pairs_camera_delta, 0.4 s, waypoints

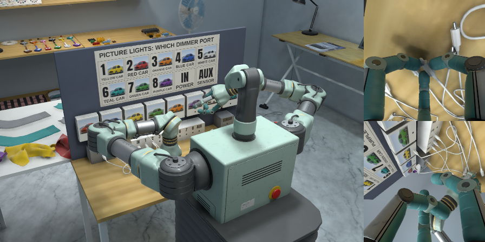R 69 -63 1558, -82 42 37, 15 80 -58, 31, tips 0 28 103, 18 11 146, -18 10 146. L -48 218 1513, 0 88 47, -100 -2 2, 15, tips 0 17 132, 13 -7 132, -12 -8 132. Base. Camera 924, 0 -88 -47

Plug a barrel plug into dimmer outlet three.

R: position x=-10 y=+6 z=-4 rotation rx=-0.2 ry=-1.0 rz=+0.1 grip=+1 thumb thumb_x=+0 thumb_y=+0 thumb_z=+0 index index_x=+0 index_y=+0 index_z=+0 middle middle_x=+1 middle_y=+0 middle_z=+0 | L: position x=-3 y=-47 z=-16 rotation rx=+0.1 ry=+5.3 rz=+2.9 grip=-4 thumb thumb_x=+0 thumb_y=-3 thumb_z=-1 index index_x=-2 index_y=+2 index_z=-1 middle middle_x=-1 middle_y=+2 middle_z=+0 | base forward=+0 left=+0 turn_left=+0.0
